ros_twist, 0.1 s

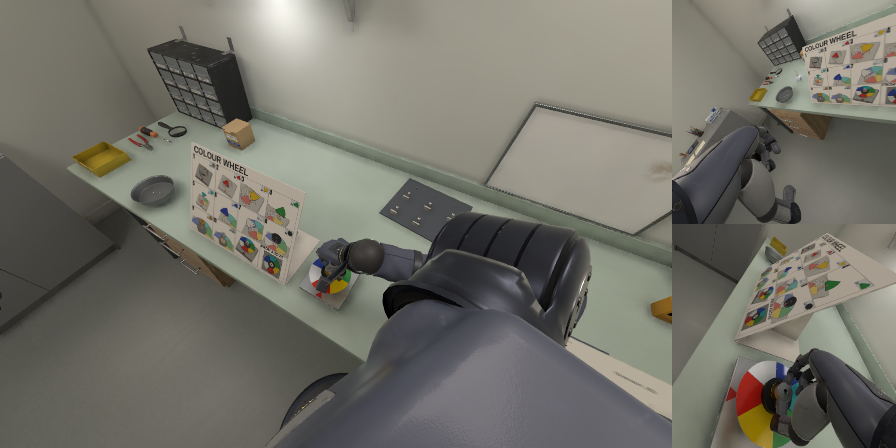R 347 -275 71, 1 0 -100, 100 -10 1, 11, tips 17 28 107, 18 64 108, 7 45 63, -10 42 56, -22 42 51. L 510 220 337, 0 0 -100, -92 39 0, 31, tips 16 -15 107, 16 -79 108, 6 -44 74, -10 -40 66, -21 -39 59. Head -45 52. Camera 103 -53 703, 44 -43 -79, -71 -71 0

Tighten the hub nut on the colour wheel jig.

right_twist: {linear: {x: -0.005, y: -0.004, z: -0.001}, angular: {x: -0.02, y: -0.05, z: -2.19}}
right_gripper: {position: 0.000}
right_thumb: {thumb_x: 0.000, thumb_y: 0.000, thumb_z: 0.000}
right_index: {index_x: 0.000, index_y: 0.000, index_z: 0.000}
right_middle: {middle_x: 0.000, middle_y: 0.000, middle_z: 0.000}
right_ring: {ring_x: 0.000, ring_y: 0.000, ring_z: 0.000}
right_little: {little_x: 0.000, little_y: 0.000, little_z: 0.000}
left_twist: {linear: {x: 0.000, y: 0.000, z: 0.000}, angular: {x: 0.00, y: 0.00, z: 0.00}}
left_gripper: {position: 0.032}
left_thumb: {thumb_x: 0.000, thumb_y: 0.000, thumb_z: 0.000}
left_index: {index_x: 0.000, index_y: 0.000, index_z: 0.000}
left_middle: {middle_x: 0.000, middle_y: 0.000, middle_z: 0.000}
left_ring: {ring_x: 0.000, ring_y: 0.000, ring_z: 0.000}
left_little: {little_x: 0.000, little_y: 0.000, little_z: 0.000}
head: {pan: 0.00, tilt: 0.00}
